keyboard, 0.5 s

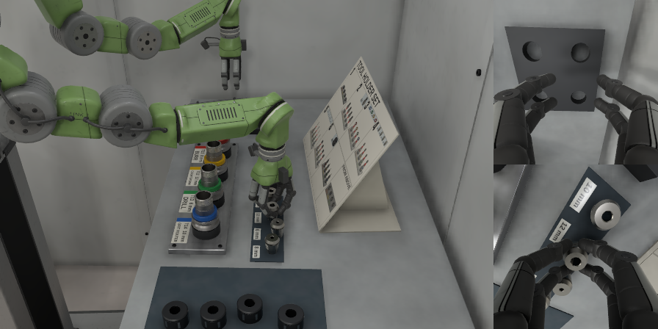R 40 772 972, 1 100 0, 84 0 55, 6, tips 19 -11 146, 18 11 146, -18 10 146, -18 -10 146. L -66 694 1526, 0 100 0, 5 0 100, 52, tips 18 34 147, 18 -34 147, -18 -34 146, -18 35 147. Base. Camera 812, -1 55 83, 100 3 0

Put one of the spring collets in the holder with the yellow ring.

R> a24 r82 w29 x6 thumb 0 1 0 index 0 -1 0 middle 0 -2 0 ring 0 2 0 L> x1
